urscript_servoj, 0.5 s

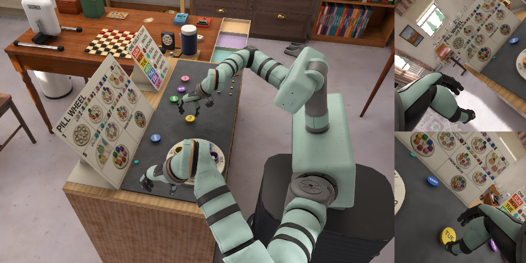R joints 87 68 -52 123 95 -111 112, 551 -170 54, 0 0 -100, 100 -7 0, 48, tips 13 10 105, 18 71 105, 3 70 105. L joints 105 99 -52 116 124 -99 73, 510 300 209, 0 0 -100, -100 7 0, 45, tips 13 -11 105, 18 -69 106, 3 -68 105. Torso joints 113. Camera 325 713 881, 15 -68 -72, -98 -22 1
servoj([1.5261, 1.1851, -0.9129, 2.1465, 1.6588, -1.9321, 1.9486]) # right
rq_move(104) # right
set_thumb([0.013, 0.010, 0.105]) # right
set_index([0.018, 0.071, 0.105]) # right
set_middle([0.003, 0.070, 0.105]) # right
servoj([1.8327, 1.7314, -0.9147, 2.0302, 2.1682, -1.7256, 1.2782]) # left
rq_move(112) # left
set_thumb([0.013, -0.011, 0.105]) # left
set_index([0.018, -0.069, 0.106]) # left
set_middle([0.003, -0.068, 0.105]) # left
set_torso([0.113])

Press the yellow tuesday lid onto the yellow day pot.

servoj([1.5050, 1.1807, -0.9173, 2.1493, 1.6297, -1.9184, 1.9451]) # right
rq_move(110) # right
set_thumb([0.013, 0.010, 0.104]) # right
set_index([0.018, 0.069, 0.106]) # right
set_middle([0.003, 0.069, 0.106]) # right
rq_move(111) # left
set_thumb([0.013, -0.010, 0.105]) # left
set_middle([0.003, -0.069, 0.106]) # left
